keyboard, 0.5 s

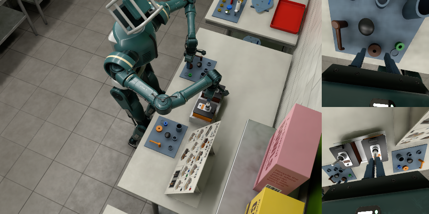R 252 1440 911, 0 100 0, -41 0 -91, 6. L 174 1633 1323, 0 100 0, -41 0 -91, 54. Base. Camera 1679, -1 86 51, 100 2 0

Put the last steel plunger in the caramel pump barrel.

R> d1 f11 s1 x6 L> d2 f7 w1
